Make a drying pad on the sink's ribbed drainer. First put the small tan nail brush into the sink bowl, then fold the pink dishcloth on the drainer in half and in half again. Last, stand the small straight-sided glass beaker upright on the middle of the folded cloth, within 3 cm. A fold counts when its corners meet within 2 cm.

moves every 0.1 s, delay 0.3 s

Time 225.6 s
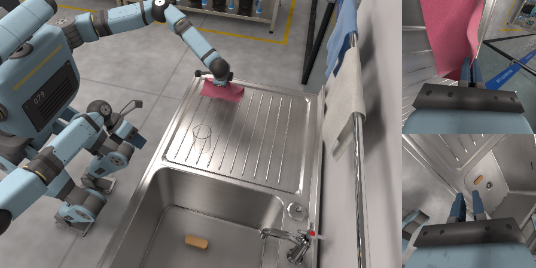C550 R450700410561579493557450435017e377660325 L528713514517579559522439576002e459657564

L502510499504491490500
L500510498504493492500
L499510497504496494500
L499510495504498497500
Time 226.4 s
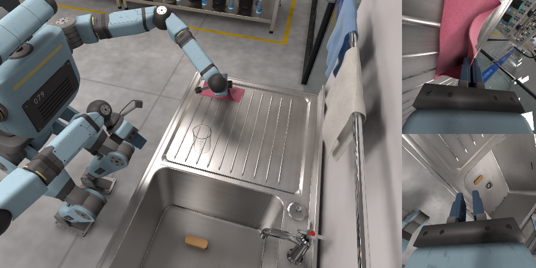C550 R450700410561579493557450435017e377660325 L528722512521567571495428569002e461662557

hold
hold
hold
L498502499499497497500
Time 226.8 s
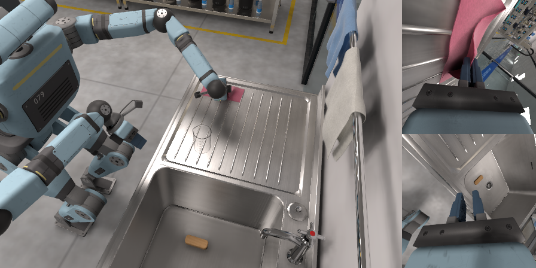C550 R450700410561579493557450435017e377660325 L528725511522564574494426567002e462663553

L497504497498495495500
L497505497498494494500
L497504497497494493500
L497504497497494494500
L497504498498495494500
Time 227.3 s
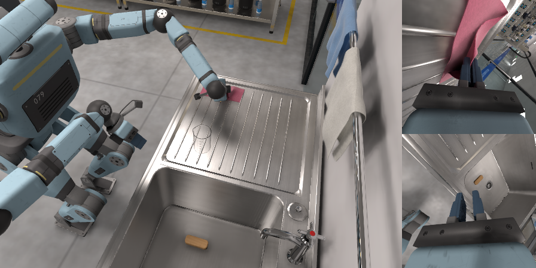C550 R450700410561579493557450435017e377660325 L527726510521565573489427568002e462664553

L498503499499497496500
hold
hold
hold
